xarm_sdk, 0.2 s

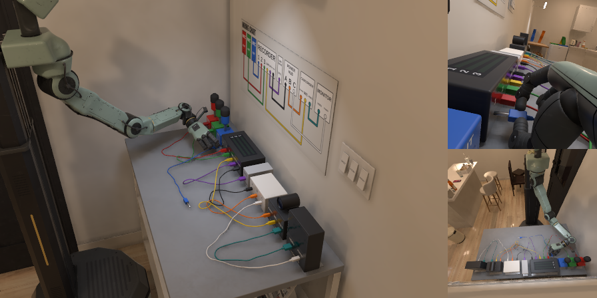R 712 116 828, 44 -38 -81, -13 -92 36, 1, tips 24 41 128, 33 68 131, 8 54 76, -13 52 67. Base. Camera 212 -1566 1894, 26 81 -52, 95 -32 -1
arm.set_servo_cartesian([712.0, 116.3, 828.2, 156.0, -27.4, 3.6])
arm.set_gripper_position(7)
arm.move_thumb(24.3, 41.0, 128.1)
arm.move_index(33.3, 68.3, 131.1)
arm.move_middle(8.1, 53.9, 75.8)
arm.move_ring(-13.5, 51.8, 67.1)
base.move(0.0, 0.0, 0.0)

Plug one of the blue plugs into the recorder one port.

arm.set_servo_cartesian([711.4, 117.7, 828.0, 156.0, -27.3, 3.9])
arm.set_gripper_position(0)
arm.move_thumb(26.6, 57.2, 119.7)
arm.move_index(28.3, 52.4, 120.1)
arm.move_middle(8.1, 53.6, 75.8)
arm.move_ring(-13.5, 51.1, 67.3)
